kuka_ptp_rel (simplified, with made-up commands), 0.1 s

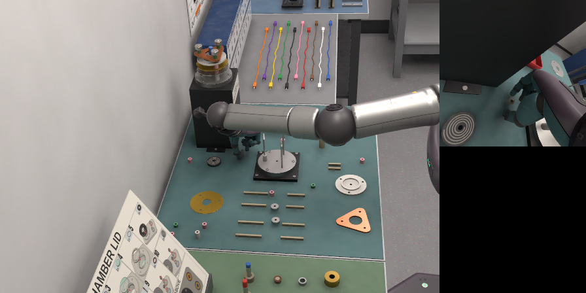R joints -21 93 -76 40 44 82 99, 685 -98 19, 0 0 -100, -37 -93 0, 18, tips 15 24 124, 15 69 125, 7 44 74, -10 40 66, -21 39 60. Torso joints 754. Base. Camera 308 1378 1180, 23 -77 -60, -97 -23 -8

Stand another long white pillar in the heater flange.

GRIP(13.0)
SET_thumb({thumb_x -0.1, thumb_y 5.5, thumb_z 0.3})
SET_index({index_x 0.0, index_y -4.9, index_z 0.1})
